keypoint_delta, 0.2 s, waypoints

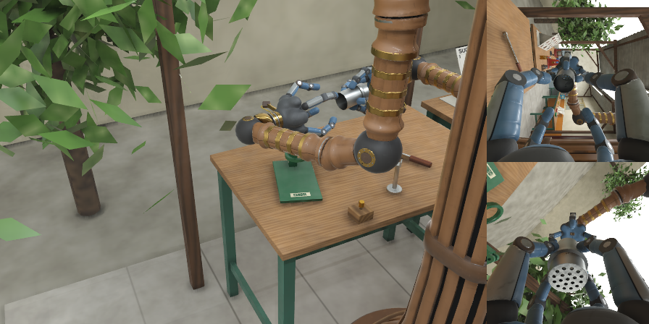R 330 707 1491, -85 10 -52, -7 -100 -7, 54, tips 0 -37 179, 37 0 179, 0 36 179, -37 0 179. L 224 701 1427, 83 0 55, -39 -71 59, 94, tips 0 57 179, 57 0 179, 0 -57 179, -57 0 178. Base. Camera 1854, -2 54 84, 100 4 0

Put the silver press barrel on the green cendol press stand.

R494508500494467496503496504t501507497i489500496m501490497r508500497 L502503509505497497504503489t500500500i500500500m500499499r500500500 B500500500
